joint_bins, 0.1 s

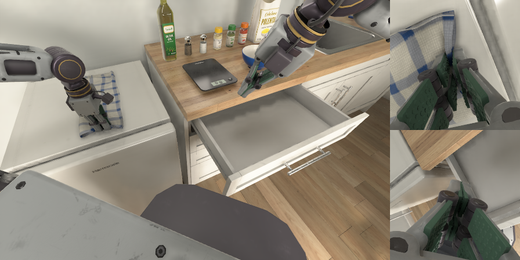R joints 98 36 -73 113 -80 83 -95, 471 26 310, 14 39 -91, -6 -91 -41, 0. L joints 24 120 -38 129 105 -65 -35, 360 479 109, 1 1 -100, -82 -57 -1, 8. Torso joints 231. Camera 97 28 553, 61 22 -76, 34 -94 0

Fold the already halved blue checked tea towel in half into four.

128 128 128 128 128 128 128 1 131 130 128 129 132 126 126 18 128
